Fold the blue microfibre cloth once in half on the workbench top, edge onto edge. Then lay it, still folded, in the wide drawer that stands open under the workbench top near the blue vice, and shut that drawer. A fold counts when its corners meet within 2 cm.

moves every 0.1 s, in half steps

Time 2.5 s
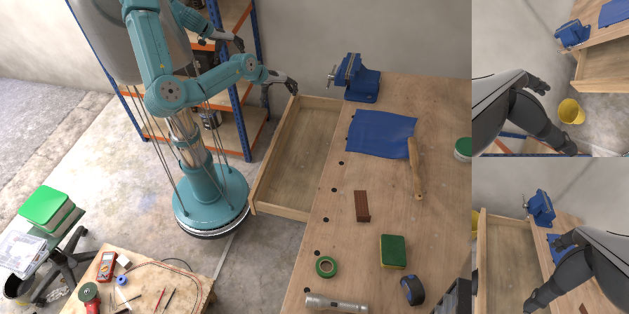C549 R500713492500600500592500540096t515488623i521606624m504606625e428647431 L456713561500600500408500460096t515512623i521394624m504394625e397671615

hold
R512496500500504500500t500506501i500494501m500494500
R530492501500510500500t500511501i500489501m500488500
R556486503500516500500t500511501i500488501m500488500
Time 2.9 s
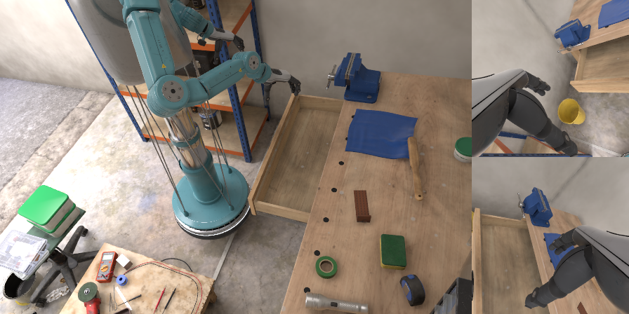C549 R502713492500600500593500537090t515494624i521599626m504600625e430648432 L456713561500600500408500460096t515512623i521394624m504394625e397671615

R578478504500524500500t500512500i500489500m500488500
R595472503500528500500t500512500i500489500m500488500
R601472504500530500500t500512500i500490500m500488500
R603472504500532500500t500512500i500489500m500488500
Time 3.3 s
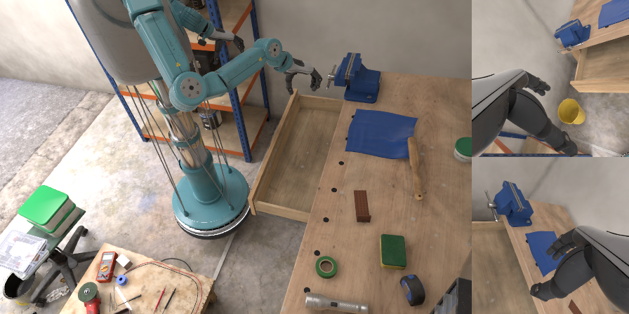C549 R524707492499600500599501515057t515511625i521583626m504582625e441654441 L456713561500600500408500460096t515512623i521394624m504394625e397671615

R603470504500532498500t500511500i500489500m500488500
R603470504498532498500t500509500i500495500m500495500
R603470504498532500500t500502500i500495500m500496500
R603470504500532500500t500503500
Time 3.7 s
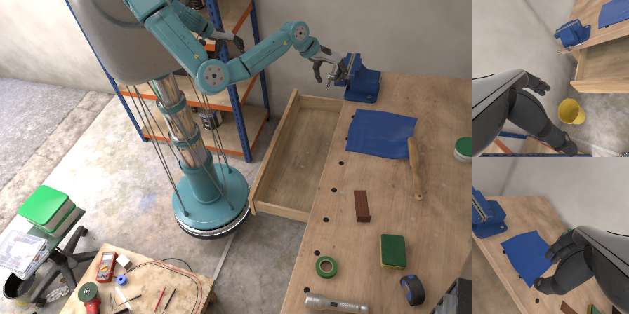C549 R546701493499600500600501492039t515520625i521574626m504573625e456657457 L456713561500600500408500460096t515512623i521394624m504394625e397671615

R603470502500532498500t500504499i500495499m500497499
R601472502498530498500t501515497i500489498m500494499
R597474501498530498500t500501500i500501500m500499500
R581478503498524498500t500496501i500504501m500501501
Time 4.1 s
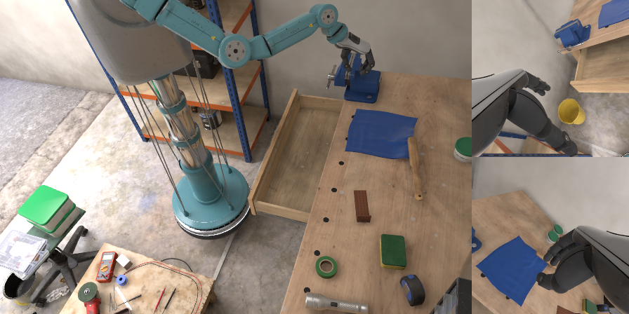C549 R566695493499600501595501470028t515527624i521569625m504570625e472650474 L456713561500600500408500460096t515512623i521394624m504394625e397671615

R558482503498518498500i500505501
R534490501498510498500
R514496498m500501500
hold
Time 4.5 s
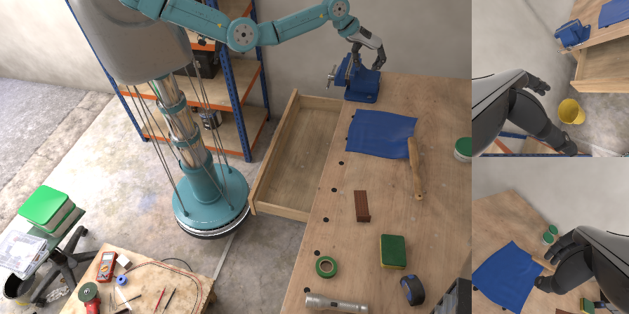C549 R573693494500600500593500464035t515522624i521572626m504572626e479643482 L456713561500600500408500460096t515512623i521394624m504394625e397671615

hold
hold
hold
L500504500
Re501506496 L500508500e500508500
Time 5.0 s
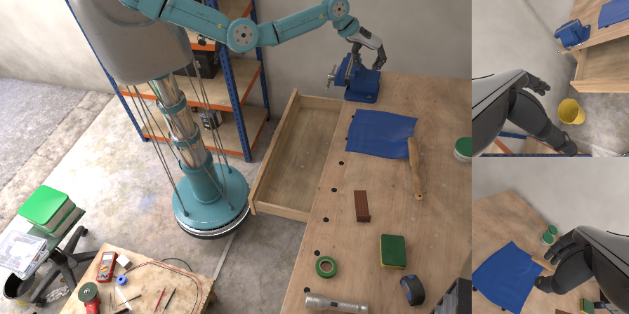C549 R573693494500600500593500464035t515522624i521572626m504572626e479643482 L456713561500600500408500460096t515512623i521394624m504394625e397671615

R500500500 L500512500e500514500
Re503514494 L500514500e500516500
Re503514496 L500516500e500518500
R500498500e503518496 L500520500e500520500
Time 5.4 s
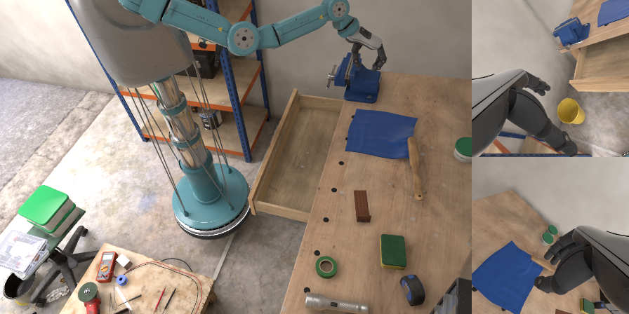C549 R573693493500600500593500464035t515522624i521572626m504572626e480646481 L456716561500600500408500460096t515512623i521394624m504394625e397674615

Re503520494 L500524500e500524500
Re503522494 L500528500e502528500
Re505524495 L500530500e502532500
Re505526495 L500532500e500534500
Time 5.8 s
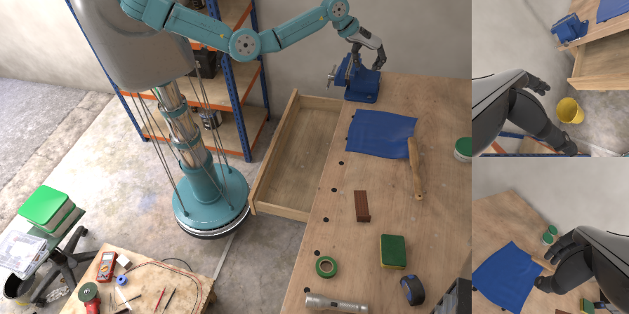C549 R573693493500600500593500464035t515522624i521572626m504572626e480651480 L456722561500600500408500460096t515512623i521394624m504394625e397680615

Re505528495 L500536500e500536500
Re507528497 L500538500e500538500
Re507528497 L500540500e500540500
Re509528497 L500542500e500542500
